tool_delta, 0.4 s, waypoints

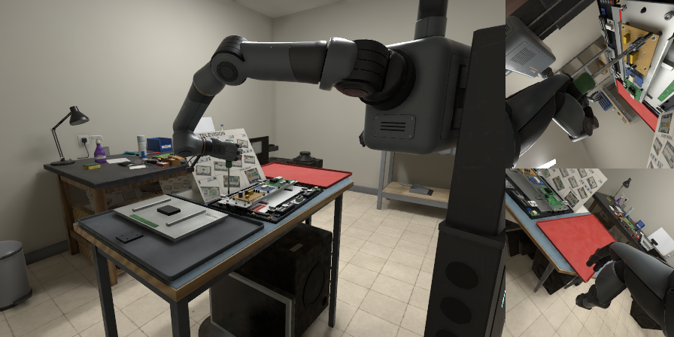R 597 186 1362, 0 100 0, -94 0 35, 63, tips 16 7 123, 27 86 125, 6 86 125, -16 86 121. L -59 167 1023, 39 11 92, -91 -13 40, 0, tips 23 -35 95, 24 -40 69, 6 -38 66, -13 -38 60. Base. Camera 370, 0 22 98, 100 1 0

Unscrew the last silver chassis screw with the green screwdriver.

R500500500500500500499t500501500i500499500m500501500r500500500 L513491493513498501500t500499499i500500497m500498495r500498498 B500500500
